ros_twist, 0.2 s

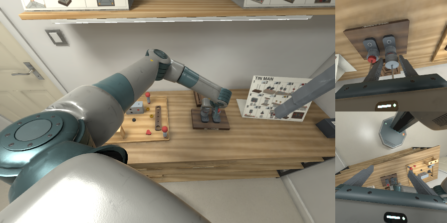R 410 -108 1360, -4 19 -98, -26 95 20, 128. L 726 168 914, 39 26 -88, -56 83 0, 60. Base. Head 36 51. Camera 119 45 1581, 50 37 -78, 59 -81 0

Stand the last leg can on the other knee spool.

right_twist: {linear: {x: 0.000, y: 0.000, z: 0.000}, angular: {x: 0.00, y: 0.00, z: 0.00}}
right_gripper: {position: 0.128}
left_twist: {linear: {x: -0.133, y: -0.011, z: 0.014}, angular: {x: 0.00, y: 0.00, z: 0.15}}
left_gripper: {position: 0.067}
cmd_vel: {linear: {x: 0.000, y: 0.000}, angular: {z: 0.00}}
head: {pan: 0.00, tilt: 0.00}
